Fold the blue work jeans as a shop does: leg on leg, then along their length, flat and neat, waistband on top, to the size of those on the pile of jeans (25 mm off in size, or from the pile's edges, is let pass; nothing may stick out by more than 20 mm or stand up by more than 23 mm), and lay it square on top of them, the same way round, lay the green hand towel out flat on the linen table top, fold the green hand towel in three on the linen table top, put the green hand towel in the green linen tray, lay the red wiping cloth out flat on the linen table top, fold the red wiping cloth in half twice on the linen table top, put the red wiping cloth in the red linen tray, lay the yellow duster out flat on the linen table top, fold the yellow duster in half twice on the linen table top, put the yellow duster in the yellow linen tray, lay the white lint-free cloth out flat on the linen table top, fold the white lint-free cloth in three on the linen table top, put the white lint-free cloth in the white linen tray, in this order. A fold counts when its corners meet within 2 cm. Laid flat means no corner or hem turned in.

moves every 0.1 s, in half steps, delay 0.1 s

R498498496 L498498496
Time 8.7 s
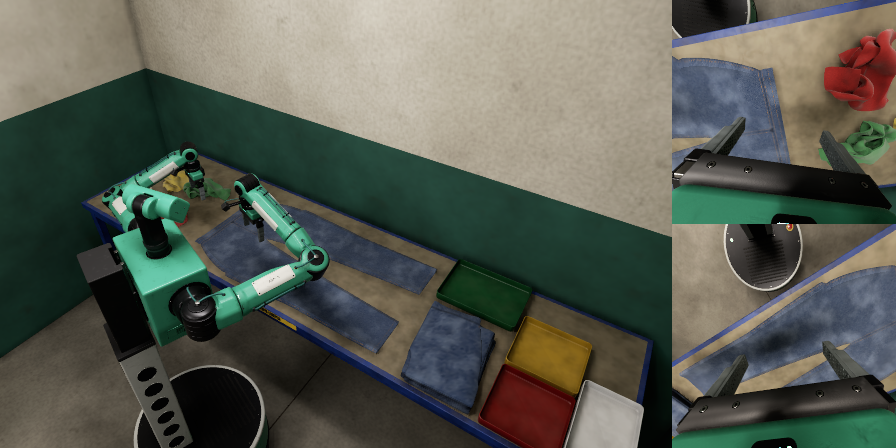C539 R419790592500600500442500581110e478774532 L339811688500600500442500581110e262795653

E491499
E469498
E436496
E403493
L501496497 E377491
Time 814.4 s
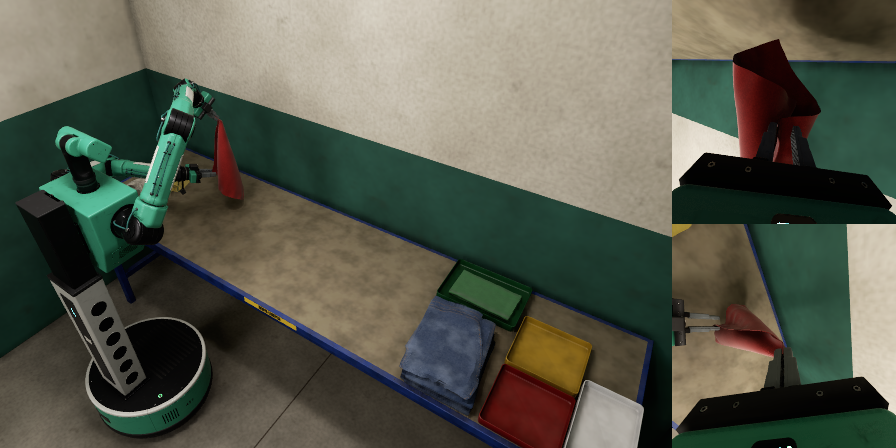C539 R363740734540581543554441560002e359690618 L350811732585526546452500588021e215804735

hold
hold
hold
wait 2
L501498494500500500493
L503496493500500500487
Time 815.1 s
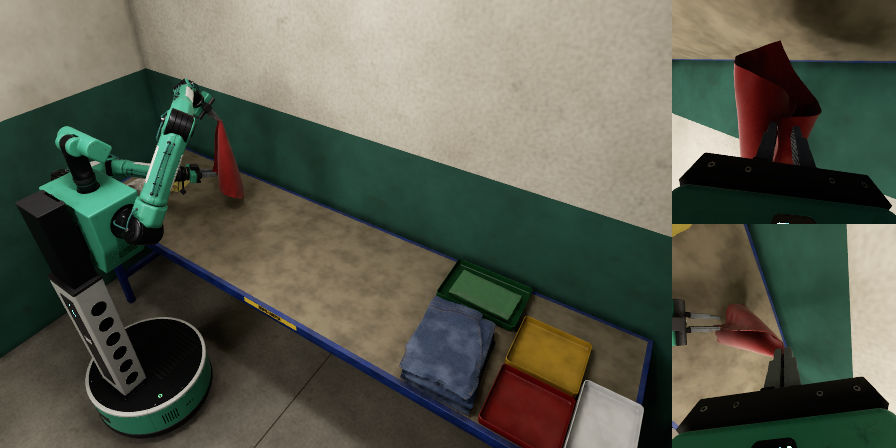C539 R363740734540581543554441560002e359690618 L350811732585526547452500588021e216804735

L503496491
L503496491502500499495
L503498491
L503496493
L501496494e504490502
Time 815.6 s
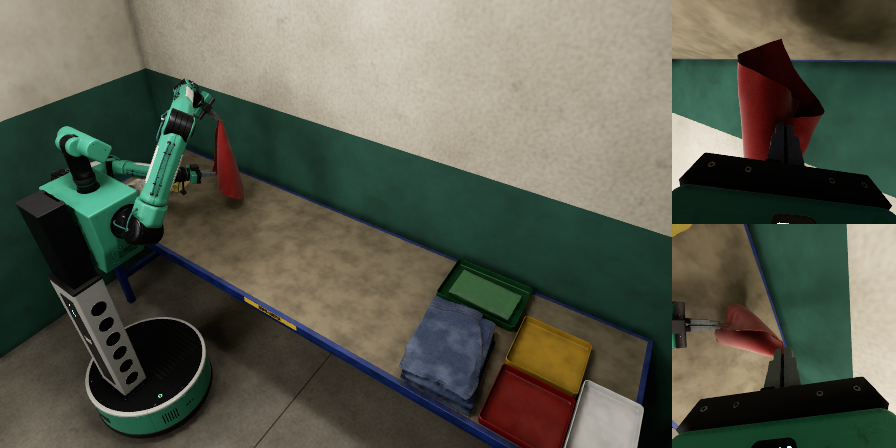C539 R363740734540581543554441560002e359690618 L351811730585526547452500588002e217805735

Le504490502
L501498497
hold
hold
hold
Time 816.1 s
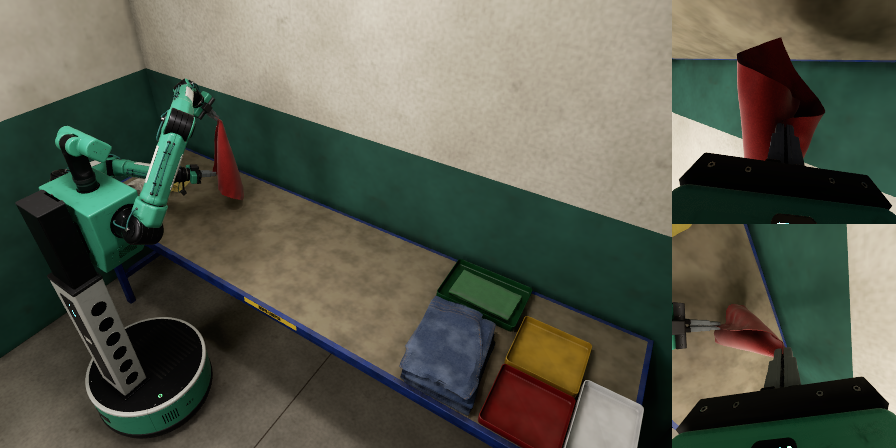C539 R363740734540581543554441560002e359689618 L351810730585526547452500588002e217804735

hold
hold
hold
L501498494
hold
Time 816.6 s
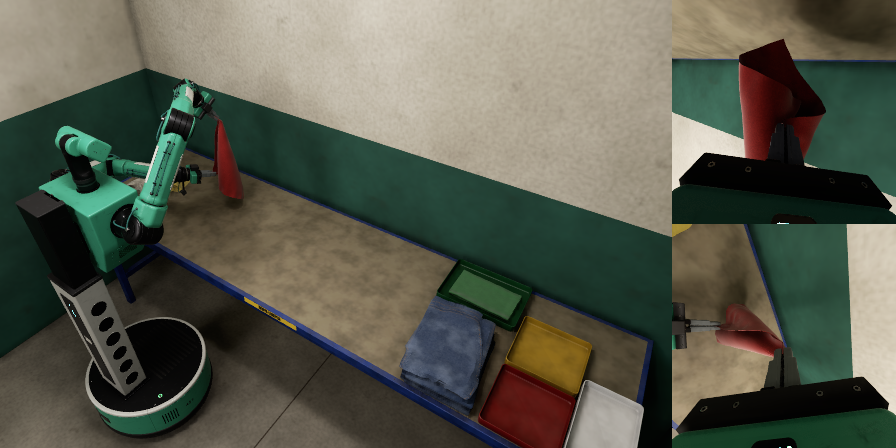C539 R363740734540581543554441560002e359689618 L351810730585526547452500588002e217804735

L501498497
hold
hold
hold
hold
hold
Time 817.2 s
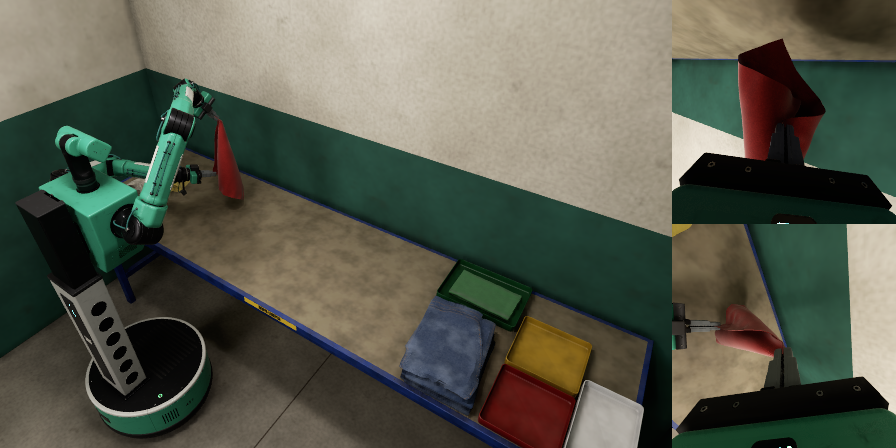C539 R363740734540581543554441560002e359689618 L351810730585526547452500588002e217804735

hold
hold
hold
hold
R504504495503496501500 L495494503505502507500
R510510493503492501500 L491490511508506512500
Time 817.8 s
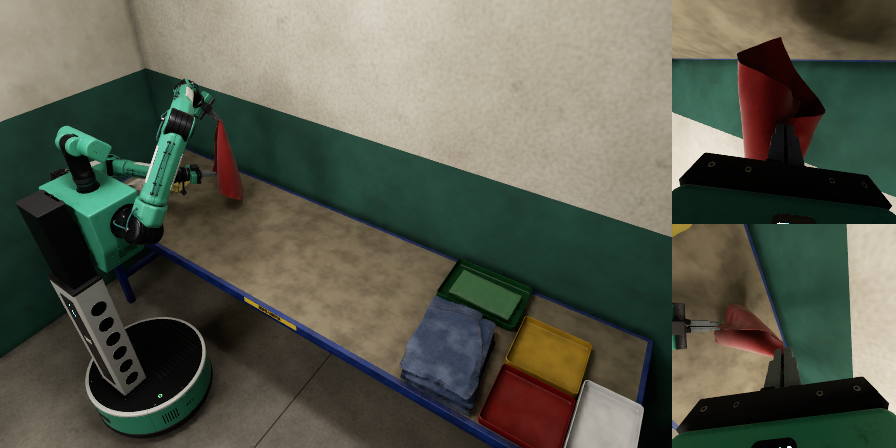C539 R363740734540581543554441560002e359689618 L351810730585526547452500588002e217804735

R516516491503486501500 L485486517511508516500
R519518492504482499500 L483484521513508518500
R520522491504480499500 L482484523514510520500
R520522491504480499500 L481484525515510521500
R519520492504482499500 L483484524515510521500
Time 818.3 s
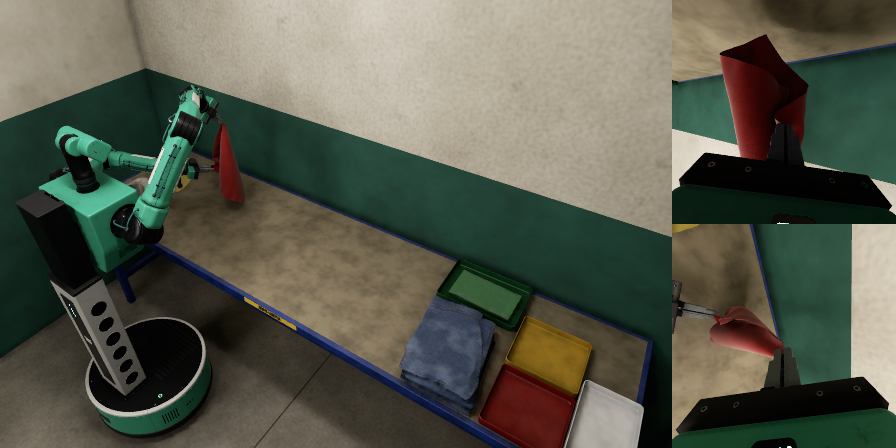C539 R367745733534579551546439565002e367691614 L347807735584533544459484590002e213793739

R519520492504482499500 L483482524515510521500
R518520490504480499500 L480484524514510520500
R518522490504480499500e536518485 L480484524515510519500
R518520490504482499500e536520485 L483484524515510519500
R517520493504482499500e548534489 L481484525515508521500
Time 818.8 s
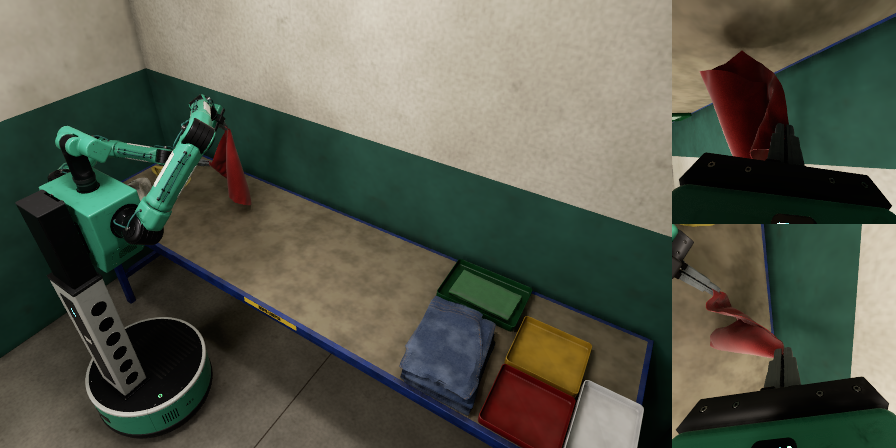C539 R372751732524577560533436569002e378695608 L342803742581543541473465590002e207779740

R517522493504480499500e559546491 L483482524515510521500e491446501
R518524495504480499500e554544490 L484482523515510521500e493450500
R517522493506480498500 L487480524514510520500e499456498
R513522494506480498500 L487480524515510519500e499460498
R512524496504482499500 L488480521515510519500
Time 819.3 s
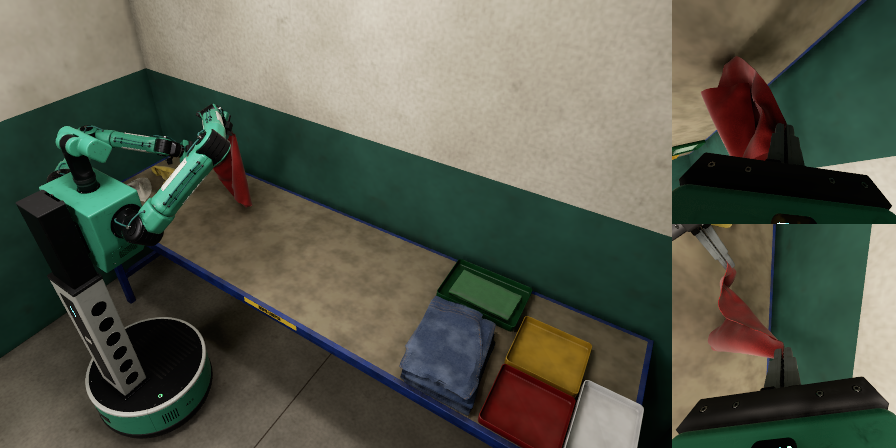C539 R377757731514574566519432571002e390704604 L338799750575552541489449585002e204766740

R512524496504482499500 L489480522515508521500
R513528498504480499500 L492484523515508521500
R513524498504480499500 L495480521514510520500
R512526499504482499500 L495480521514510520500
R510526500504482499500 L495478521516508520500
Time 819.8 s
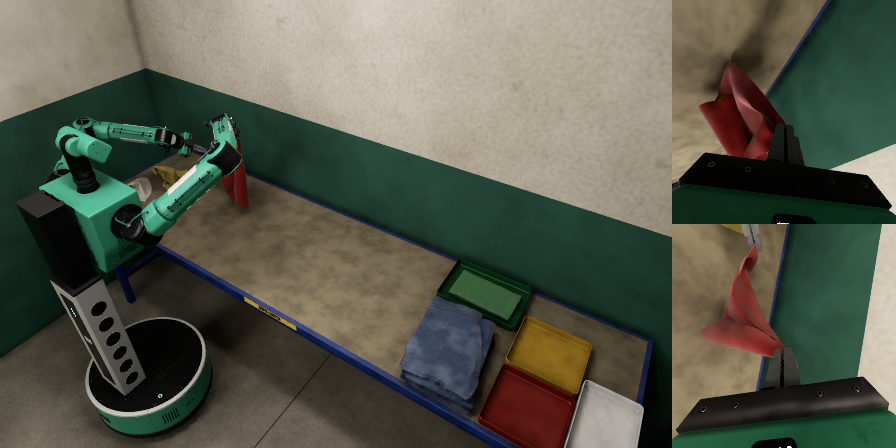C539 R380765731502571570506430571002e400713601 L335795756568560542507438578002e205757740

R510526500504480499500 L495478521516508520500
R510526500506480498500 L498478521515510519500
R510528500506480498500 L498478521514510520500
R510526500504480499500 L495478521515510521500e517470496
R510526500504480499500 L495476521516510520500e518468495
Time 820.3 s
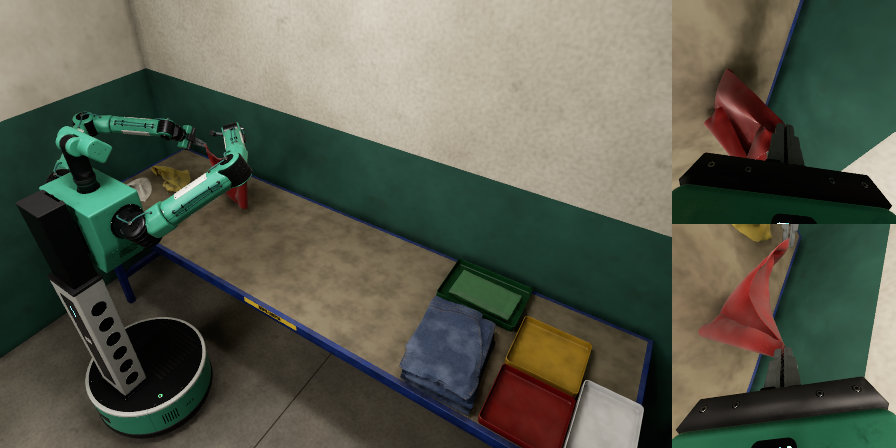C539 R383772731490568573493427567002e407725600 L334789763561566545526431567002e208749739

R510528500504482499500 L496478522515510519500
R508528502504482499500 L496480522514508520500
R508526502504482499500 L495478521514508520500
R509520499504484499500e513540505 L497482517513508515500
R505514497504488499500e508528504 L496486512510506510500
